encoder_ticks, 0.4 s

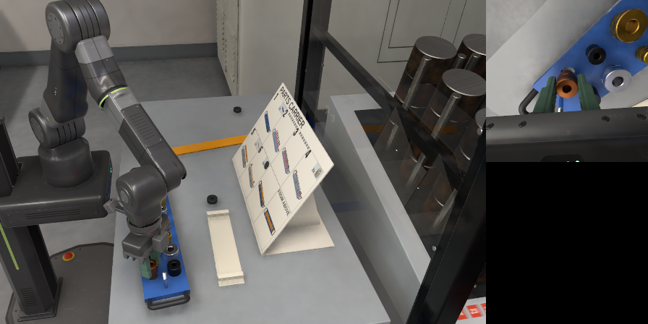R joints 56 43 81 0 56 -23, 305 -473 57, 0 0 -100, 55 84 0, 28. Torso joints 416. Base. Camera 370 -1166 824, 16 80 -58, 98 -18 2
2680,2539,2968,2049,2686,1792,28,416,0,0,2048

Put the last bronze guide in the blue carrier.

2678,2538,2971,2049,2684,1794,0,416,0,0,2048
